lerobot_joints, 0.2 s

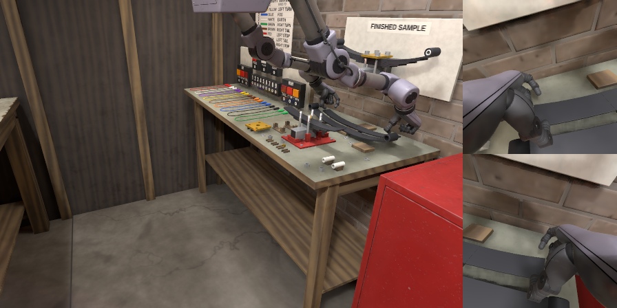R joints 29 -2 49 16 -43 8, 626 -196 916, -3 37 -93, 99 -14 -9, 34, tips 15 12 112, 24 80 113, 5 43 74, -11 40 66, -27 38 59. L joints 30 -2 47 16 -42 8, 628 193 913, -3 -37 -93, -99 -14 9, 34, tips 16 -13 112, 24 -81 114, 5 -44 74, -11 -40 66, -27 -37 59. Torso joints 758. Base. Camera -439 -984 1353, 37 83 -41, 91 -41 -1
{"right_j1.pos": 29.2, "right_j2.pos": -1.5, "right_j3.pos": 48.5, "right_j4.pos": 16.0, "right_j5.pos": -43.3, "right_j6.pos": 8.1, "right_grip.pos": 36, "right_thumb_x.pos": 15.3, "right_thumb_y.pos": 12.4, "right_thumb_z.pos": 112.3, "right_index_x.pos": 23.9, "right_index_y.pos": 80.2, "right_index_z.pos": 112.9, "right_middle_x.pos": 5.0, "right_middle_y.pos": 43.2, "right_middle_z.pos": 74.4, "right_ring_x.pos": -11.3, "right_ring_y.pos": 40.0, "right_ring_z.pos": 66.0, "right_little_x.pos": -27.1, "right_little_y.pos": 37.8, "right_little_z.pos": 59.1, "left_j1.pos": 29.9, "left_j2.pos": -1.8, "left_j3.pos": 46.7, "left_j4.pos": 15.8, "left_j5.pos": -42.0, "left_j6.pos": 8.2, "left_grip.pos": 36, "left_thumb_x.pos": 15.6, "left_thumb_y.pos": -12.9, "left_thumb_z.pos": 112.1, "left_index_x.pos": 23.9, "left_index_y.pos": -80.5, "left_index_z.pos": 113.7, "left_middle_x.pos": 5.0, "left_middle_y.pos": -43.7, "left_middle_z.pos": 73.9, "left_ring_x.pos": -11.3, "left_ring_y.pos": -39.7, "left_ring_z.pos": 65.6, "left_little_x.pos": -27.0, "left_little_y.pos": -37.4, "left_little_z.pos": 59.4, "t1.pos": 757.7, "forward.pos": 0.0, "left.pos": 0.0, "turn_left.pos": 0.0}

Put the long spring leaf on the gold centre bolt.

{"right_j1.pos": 30.1, "right_j2.pos": -1.4, "right_j3.pos": 45.1, "right_j4.pos": 16.9, "right_j5.pos": -40.8, "right_j6.pos": 6.9, "right_grip.pos": 36, "right_thumb_x.pos": 15.1, "right_thumb_y.pos": 11.9, "right_thumb_z.pos": 112.6, "right_index_x.pos": 23.8, "right_index_y.pos": 80.3, "right_index_z.pos": 112.9, "right_middle_x.pos": 5.0, "right_middle_y.pos": 43.2, "right_middle_z.pos": 73.6, "right_ring_x.pos": -11.4, "right_ring_y.pos": 40.0, "right_ring_z.pos": 66.1, "right_little_x.pos": -27.3, "right_little_y.pos": 37.7, "right_little_z.pos": 59.1, "left_j1.pos": 29.9, "left_j2.pos": -1.5, "left_j3.pos": 45.1, "left_j4.pos": 16.7, "left_j5.pos": -40.5, "left_j6.pos": 7.3, "left_grip.pos": 36, "left_thumb_x.pos": 15.5, "left_thumb_y.pos": -12.9, "left_thumb_z.pos": 112.0, "left_index_x.pos": 23.7, "left_index_y.pos": -80.9, "left_index_z.pos": 113.7, "left_middle_x.pos": 5.0, "left_middle_y.pos": -43.8, "left_middle_z.pos": 73.5, "left_ring_x.pos": -11.5, "left_ring_y.pos": -39.7, "left_ring_z.pos": 65.7, "left_little_x.pos": -27.4, "left_little_y.pos": -37.3, "left_little_z.pos": 58.9, "t1.pos": 757.7, "forward.pos": -0.1, "left.pos": 0.0, "turn_left.pos": 0.0}
